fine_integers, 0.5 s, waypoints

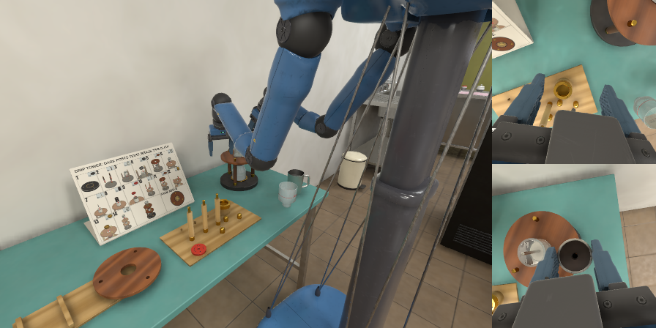R 674 -155 288, 49 7 -87, 16 -99 1, 47. L 557 125 260, 18 -7 -98, -38 -93 0, 78. Base. Camera -312 683 662, 71 -57 -41, -62 -78 1
67414,-15469,28794,-29957,-2485,-7893,4679,55715,12459,26041,30310,-5974,2969,7805,0,0,0

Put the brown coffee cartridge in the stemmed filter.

67424,-7462,32687,-29797,-3198,-7527,3721,49980,23148,23670,30363,-5845,2835,7805,2,-2,0
